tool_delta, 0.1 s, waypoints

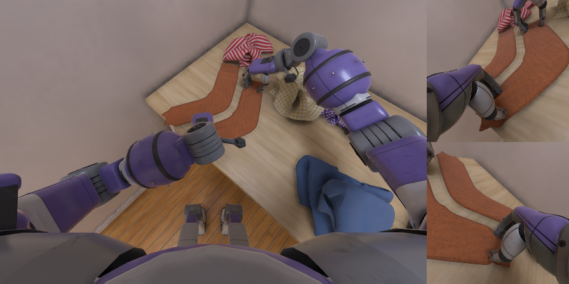R 158 481 423, 0 100 0, -85 0 52, 34, tips 15 21 124, 21 71 125, 4 70 125, -12 70 122. L -20 481 216, 0 100 0, 15 0 -99, 34, tips 15 -22 124, 21 -71 125, 4 -70 125, -12 -70 122. Base. Head 0 69. Camera 1297, 0 93 36, 100 0 0

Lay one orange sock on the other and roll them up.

R502500502500500500467t503530491i500485496m500493498r500496500 L500500504500500501467t503471491i500515496m500508498r500504500 B500500500 E502495
